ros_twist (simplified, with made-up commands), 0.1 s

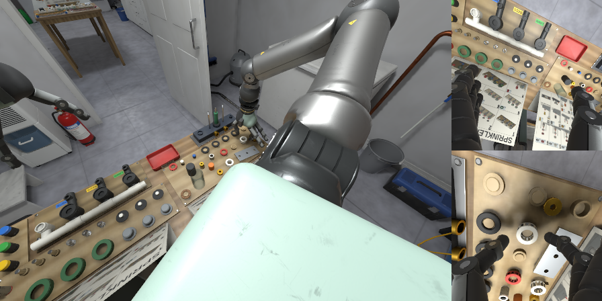R 314 -572 47, 0 0 -100, -100 0 0, 51, tips 0 -35 145, 23 103 129, 0 33 147, -23 103 129. L 556 -67 363, 0 0 -100, 0 -100 0, 126, tips 0 76 145, 23 -74 147, 0 -74 147, -23 -74 147. Camera 95 -67 623, 33 -52 -79, -84 -54 0

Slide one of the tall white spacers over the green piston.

right_twist: {linear: {x: -0.002, y: 0.009, z: -0.033}, angular: {x: 0.00, y: 0.00, z: 0.00}}
right_gripper: {position: 0.051}
right_thumb: {thumb_x: 0.000, thumb_y: 0.000, thumb_z: 0.000}
right_index: {index_x: 0.000, index_y: 0.000, index_z: 0.000}
right_middle: {middle_x: 0.000, middle_y: 0.000, middle_z: 0.000}
right_ring: {ring_x: 0.000, ring_y: 0.000, ring_z: 0.000}
left_twist: {linear: {x: 0.000, y: 0.000, z: 0.000}, angular: {x: 0.00, y: 0.00, z: 0.00}}
left_gripper: {position: 0.126}
left_thumb: {thumb_x: 0.000, thumb_y: 0.000, thumb_z: 0.000}
left_index: {index_x: 0.000, index_y: 0.000, index_z: 0.000}
left_middle: {middle_x: 0.000, middle_y: 0.000, middle_z: 0.000}
left_ring: {ring_x: 0.000, ring_y: 0.000, ring_z: 0.000}
